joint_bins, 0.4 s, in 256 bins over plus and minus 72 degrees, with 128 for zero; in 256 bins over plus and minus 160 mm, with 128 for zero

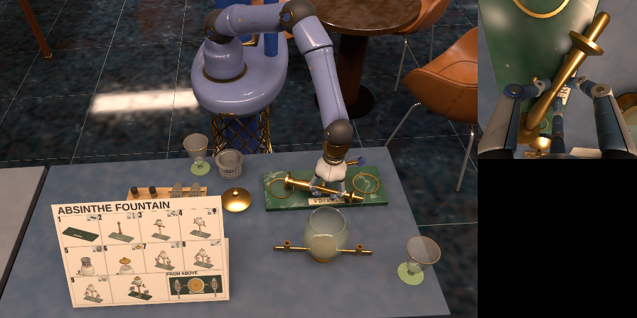R joints -59 60 -22 80 27 46 37, 446 387 50, 0 -2 -100, 99 -15 0, 31, tips 0 -21 147, 21 12 147, -22 13 147. Torso joints 588. Base. Camera 1256 309 1065, -66 -16 -74, -17 98 -5

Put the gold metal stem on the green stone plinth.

128 128 128 128 128 128 128 17 128 127 128 123 126 128 131 126 128 128 128 128 128
